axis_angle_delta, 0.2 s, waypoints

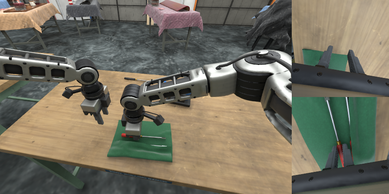R 382 53 869, 0 0 -100, -100 3 0, 13. L 428 192 921, -1 0 -100, 100 -10 -1, 40. Base. Camera 123 4 1320, 73 3 -68, 5 -100 0

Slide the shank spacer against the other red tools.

right position: 0.0 0.3 0.0; rotation: 0.00 0.00 -1.00 1.0; gripper: 0.9
left position: 1.4 -0.2 0.0; rotation: 0.01 -0.32 0.95 1.6
base: 0.0 0.0 0.0
